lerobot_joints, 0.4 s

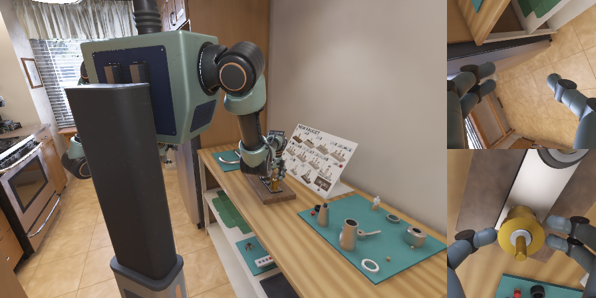R joints 18 1 73 1 -91 23, 518 -244 935, 0 0 -100, 92 -40 0, 53, tips 0 -35 132, 12 34 133, -12 35 133. L joints -22 18 120 0 -54 21, 458 328 1030, 69 13 -72, -71 -8 -70, 60, tips 0 39 145, 12 -38 147, -12 -38 146. Torso joints 937. Base. Camera -434 -426 1498, 84 40 -37, 42 -91 -5
{"right_j1.pos": 18.2, "right_j2.pos": 0.8, "right_j3.pos": 73.5, "right_j4.pos": 0.7, "right_j5.pos": -91.3, "right_j6.pos": 23.5, "right_grip.pos": 42, "right_thumb_x.pos": 0.0, "right_thumb_y.pos": -35.5, "right_thumb_z.pos": 132.1, "right_index_x.pos": 11.5, "right_index_y.pos": 34.0, "right_index_z.pos": 133.3, "right_middle_x.pos": -11.5, "right_middle_y.pos": 34.5, "right_middle_z.pos": 133.4, "left_j1.pos": -22.5, "left_j2.pos": 18.5, "left_j3.pos": 119.8, "left_j4.pos": 0.5, "left_j5.pos": -54.4, "left_j6.pos": 21.4, "left_grip.pos": 48, "left_thumb_x.pos": 0.0, "left_thumb_y.pos": 39.1, "left_thumb_z.pos": 145.3, "left_index_x.pos": 11.5, "left_index_y.pos": -38.0, "left_index_z.pos": 146.8, "left_middle_x.pos": -11.5, "left_middle_y.pos": -38.4, "left_middle_z.pos": 146.4, "t1.pos": 937.1, "forward.pos": 0.0, "left.pos": 0.0, "turn_left.pos": 0.0}

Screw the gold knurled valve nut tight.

{"right_j1.pos": 18.3, "right_j2.pos": 0.8, "right_j3.pos": 73.4, "right_j4.pos": 0.8, "right_j5.pos": -91.4, "right_j6.pos": -15.6, "right_grip.pos": 42, "right_thumb_x.pos": 0.0, "right_thumb_y.pos": -36.3, "right_thumb_z.pos": 132.1, "right_index_x.pos": 11.5, "right_index_y.pos": 33.8, "right_index_z.pos": 133.2, "right_middle_x.pos": -11.5, "right_middle_y.pos": 34.7, "right_middle_z.pos": 133.2, "left_j1.pos": -22.5, "left_j2.pos": 18.5, "left_j3.pos": 119.8, "left_j4.pos": 0.5, "left_j5.pos": -54.4, "left_j6.pos": 21.4, "left_grip.pos": 48, "left_thumb_x.pos": 0.0, "left_thumb_y.pos": 39.4, "left_thumb_z.pos": 145.3, "left_index_x.pos": 11.5, "left_index_y.pos": -38.3, "left_index_z.pos": 146.7, "left_middle_x.pos": -11.5, "left_middle_y.pos": -38.3, "left_middle_z.pos": 146.4, "t1.pos": 937.1, "forward.pos": 0.1, "left.pos": 0.0, "turn_left.pos": 0.0}
